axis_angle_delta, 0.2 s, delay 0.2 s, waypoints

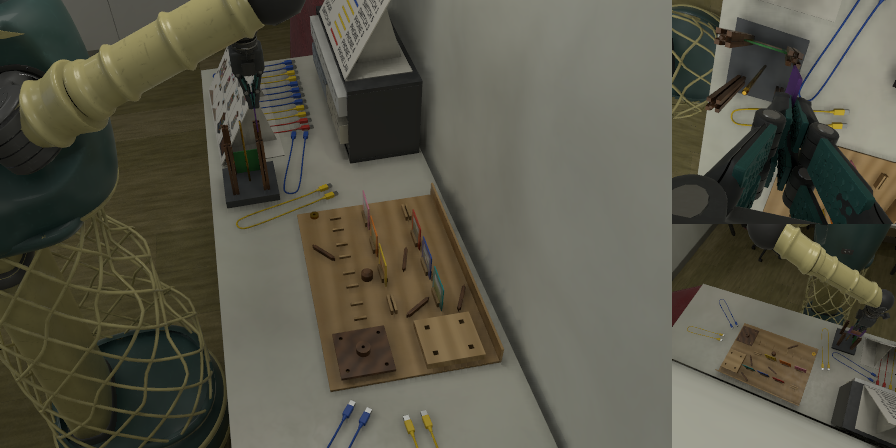R 537 143 1116, 0 0 -100, 99 -10 0, 2. Base. Camera 367 -1327 2068, 17 70 -70, 96 -29 -5

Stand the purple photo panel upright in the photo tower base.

position: 0.0 0.0 -0.8; rotation: 1.00 -0.03 0.06 0.5; gripper: 0.0
base: 0.0 0.0 0.0
